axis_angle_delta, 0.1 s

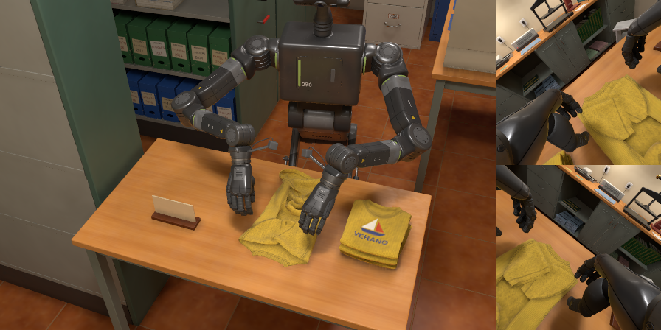R 556 -150 108, -5 14 -99, 100 1 -5, 38, tips 15 20 124, 21 73 125, 4 73 125, -13 74 122, -27 76 110. L 596 40 109, -11 -11 -99, -92 39 6, 38, tips 15 -21 124, 21 -74 126, 4 -73 125, -13 -74 122, -28 -75 109. Base. Camera 1717 157 1260, -75 -20 -64, -22 98 -5

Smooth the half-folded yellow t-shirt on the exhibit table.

right position: 4.1 -0.7 -1.6; rotation: 0.00 -0.23 -0.97 4.1; gripper: 3.8; thumb: 0.0 0.0 0.0; middle: 0.0 0.0 0.0; ring: 0.0 -0.1 0.0; little: 0.0 0.0 0.0
left position: 4.4 -0.7 -1.7; rotation: 0.00 -0.30 0.96 3.1; gripper: 3.8; thumb: 0.0 0.0 0.0; middle: 0.0 0.0 0.0; little: 0.0 0.0 0.0
